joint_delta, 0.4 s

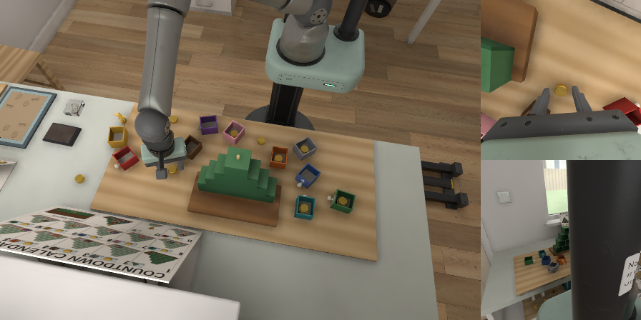R joints 64 59 48 89 -51 56 -24, 523 -322 33, 0 0 -100, 41 -91 0, 44. Torso joints 475. Base. Camera 858 -70 819, -45 -7 -89, -18 98 2

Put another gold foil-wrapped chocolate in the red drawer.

R498504496499498495501500 B500500500
